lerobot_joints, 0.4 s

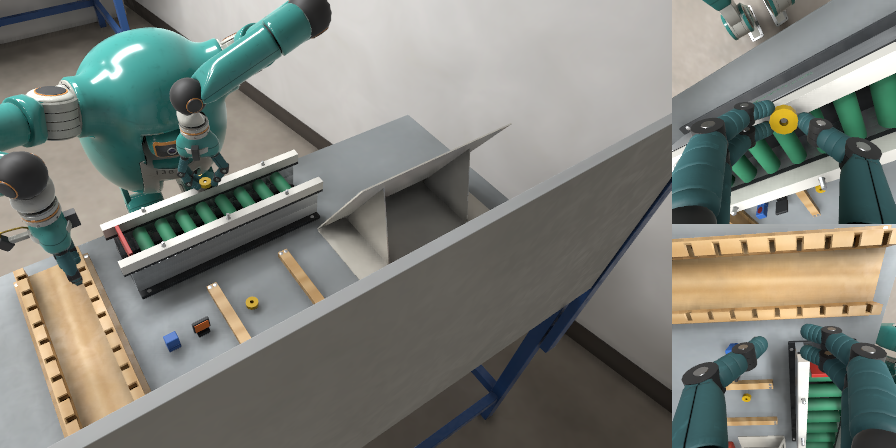R joints 127 89 -79 101 -69 101 41, 481 -320 184, 1 0 -100, -100 -2 -1, 31, tips 0 -25 145, 12 24 146, -12 24 146. L joints 156 47 -100 120 -54 68 153, 330 -1 127, -1 1 -100, 50 87 0, 20, tips 0 21 145, 12 -17 146, -12 -17 146. Torso joints 387. Base. Camera 1206 -263 984, -53 39 -75, 55 84 5
{"right_j1.pos": 127.2, "right_j2.pos": 89.4, "right_j3.pos": -79.0, "right_j4.pos": 101.4, "right_j5.pos": -69.4, "right_j6.pos": 100.9, "right_j7.pos": 41.2, "right_grip.pos": 25, "right_thumb_x.pos": 0.0, "right_thumb_y.pos": -24.8, "right_thumb_z.pos": 145.5, "right_index_x.pos": 11.5, "right_index_y.pos": 24.0, "right_index_z.pos": 146.4, "right_middle_x.pos": -11.5, "right_middle_y.pos": 23.6, "right_middle_z.pos": 146.1, "left_j1.pos": 155.5, "left_j2.pos": 46.6, "left_j3.pos": -99.9, "left_j4.pos": 120.3, "left_j5.pos": -54.1, "left_j6.pos": 67.6, "left_j7.pos": 153.1, "left_grip.pos": 16, "left_thumb_x.pos": 0.0, "left_thumb_y.pos": 20.6, "left_thumb_z.pos": 145.1, "left_index_x.pos": 11.5, "left_index_y.pos": -16.9, "left_index_z.pos": 146.2, "left_middle_x.pos": -11.5, "left_middle_y.pos": -17.0, "left_middle_z.pos": 145.8, "t1.pos": 386.8, "forward.pos": 0.0, "left.pos": 0.0, "turn_left.pos": 0.0}

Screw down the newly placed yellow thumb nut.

{"right_j1.pos": 127.2, "right_j2.pos": 89.4, "right_j3.pos": -79.0, "right_j4.pos": 101.4, "right_j5.pos": -69.4, "right_j6.pos": 100.9, "right_j7.pos": 41.2, "right_grip.pos": 25, "right_thumb_x.pos": 0.0, "right_thumb_y.pos": -24.7, "right_thumb_z.pos": 145.5, "right_index_x.pos": 11.5, "right_index_y.pos": 24.1, "right_index_z.pos": 146.3, "right_middle_x.pos": -11.5, "right_middle_y.pos": 23.4, "right_middle_z.pos": 146.0, "left_j1.pos": 152.8, "left_j2.pos": 47.0, "left_j3.pos": -96.6, "left_j4.pos": 120.4, "left_j5.pos": -56.2, "left_j6.pos": 69.8, "left_j7.pos": 137.4, "left_grip.pos": 2, "left_thumb_x.pos": 0.0, "left_thumb_y.pos": 5.1, "left_thumb_z.pos": 139.7, "left_index_x.pos": 11.5, "left_index_y.pos": -5.4, "left_index_z.pos": 141.7, "left_middle_x.pos": -11.5, "left_middle_y.pos": -6.3, "left_middle_z.pos": 142.4, "t1.pos": 386.8, "forward.pos": -0.1, "left.pos": 0.0, "turn_left.pos": 0.0}
